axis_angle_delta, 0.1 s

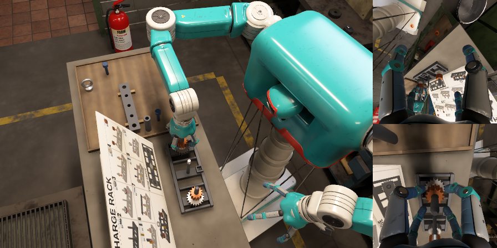R 415 -132 96, 0 0 -100, -46 89 0, 54, tips 0 -33 123, 33 0 123, 0 34 123, -34 0 123. L 351 231 189, 18 -36 -92, 33 90 -28, 126, tips 0 73 123, 73 0 123, 0 -73 123, -73 0 123. Camera 699 290 1005, -31 -43 -85, -85 53 3

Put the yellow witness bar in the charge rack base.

right position: 0.0 -0.2 4.1; rotation: 0.37 -0.46 -0.81 0.7; gripper: 5.4; thumb: 0.0 -0.1 0.0; index: 0.0 0.0 0.0; middle: 0.0 0.0 0.0; ring: 0.0 0.0 0.0
